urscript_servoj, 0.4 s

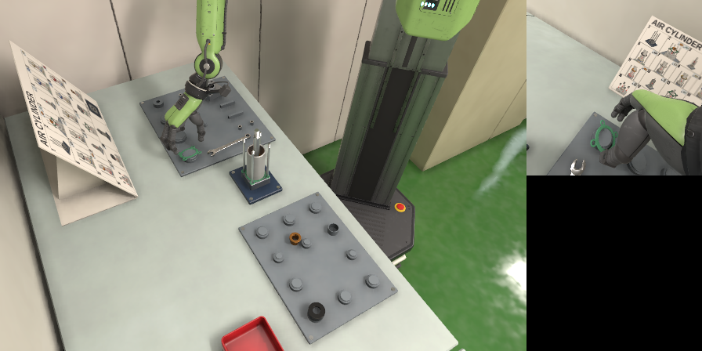R joints -61 103 94 -23 142, 395 -549 50, 9 11 -99, 75 -66 0, 64, tips 15 7 124, 24 86 125, 7 87 125, -10 40 66. Torso joints 794. Base. Camera 1123 -170 881, -62 -14 -77, -26 97 3
servoj([-1.0637, 1.7921, 1.6362, -0.3937, 2.4818])
rq_move(85)
set_thumb([0.015, 0.007, 0.124])
set_index([0.024, 0.086, 0.125])
set_middle([0.007, 0.087, 0.125])
set_ring([-0.010, 0.040, 0.066])
set_torso([0.794])
set_base([0.000, 0.000, 0.0000])

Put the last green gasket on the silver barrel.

servoj([-1.0637, 1.7953, 1.6350, -0.3923, 2.4852])
rq_move(84)
set_index([0.024, 0.087, 0.125])
set_torso([0.756])
